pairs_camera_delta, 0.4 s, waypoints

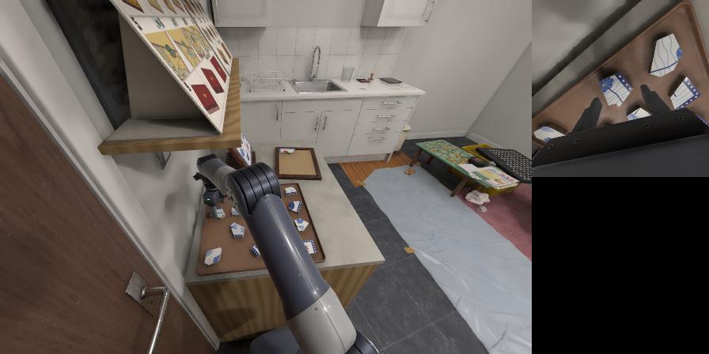R -201 131 832, 0 77 63, 22 -62 76, 73. Base. Camera 1492, 0 -77 -63

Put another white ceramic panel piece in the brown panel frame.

position x=+0 y=+17 z=+9 rotation rx=+0.2 ry=+0.0 rz=+0.0 | base forward=+0 left=+0 turn_left=+0.0
